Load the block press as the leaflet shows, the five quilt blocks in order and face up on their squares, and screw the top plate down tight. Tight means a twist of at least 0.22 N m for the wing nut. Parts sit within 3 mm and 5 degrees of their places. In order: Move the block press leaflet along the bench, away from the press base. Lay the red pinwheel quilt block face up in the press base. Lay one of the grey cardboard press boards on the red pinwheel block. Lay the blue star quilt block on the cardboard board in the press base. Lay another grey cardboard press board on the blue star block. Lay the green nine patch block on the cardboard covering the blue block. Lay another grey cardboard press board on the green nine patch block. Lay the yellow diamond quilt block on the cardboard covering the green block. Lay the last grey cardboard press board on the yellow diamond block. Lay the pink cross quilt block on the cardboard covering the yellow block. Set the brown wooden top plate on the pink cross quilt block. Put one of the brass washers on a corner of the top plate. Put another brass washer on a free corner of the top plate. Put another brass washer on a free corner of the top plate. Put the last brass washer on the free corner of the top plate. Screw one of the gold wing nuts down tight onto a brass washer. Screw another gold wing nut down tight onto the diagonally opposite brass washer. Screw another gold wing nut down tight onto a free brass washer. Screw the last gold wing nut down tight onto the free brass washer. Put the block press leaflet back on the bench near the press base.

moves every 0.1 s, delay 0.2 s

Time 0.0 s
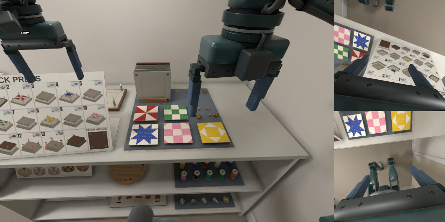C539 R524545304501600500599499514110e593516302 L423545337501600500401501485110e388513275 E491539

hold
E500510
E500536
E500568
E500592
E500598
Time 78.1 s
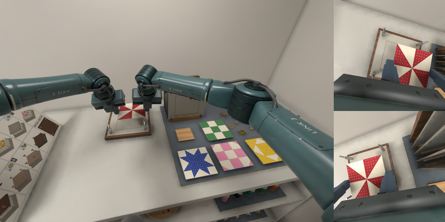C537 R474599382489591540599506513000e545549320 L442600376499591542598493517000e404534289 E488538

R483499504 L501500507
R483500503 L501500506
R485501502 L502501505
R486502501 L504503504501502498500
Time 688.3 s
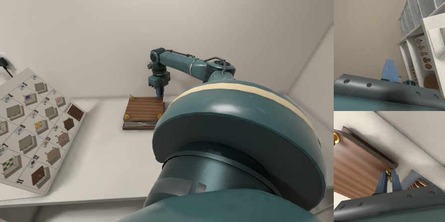C539 R488611412501600501571499570013e537553354 L378581214466593516543500590000e405536130 E436540

R499502501500543501500
R499502501500543501500
R500502500500543500500
R500502500500543500500
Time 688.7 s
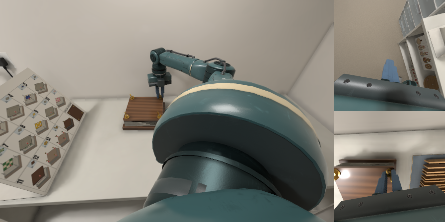C539 R488611412501600500599499516013e537553354 L378581214467593516543500590000e405536130 E436540

R499502500500543500500
R499503500500543500500
R499503500500543500500
R499502500500543500500
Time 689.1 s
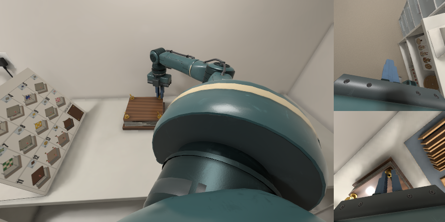C539 R489612411501600500589499454013e537554354 L378581214466593516543500590000e405536130 E436540

R499502500500543500500
R499502500500533501500
R499502500500516501500
R499502500500505500500
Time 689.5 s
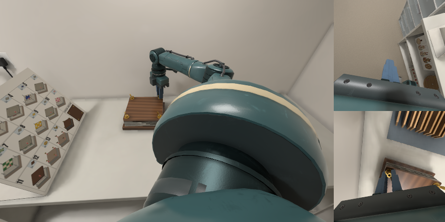C539 R488612410501600499546499411013e536555354 L378581214466593516543500590000e405536130 E436540

hold
hold
R499501500
R499500500500500500529
hold
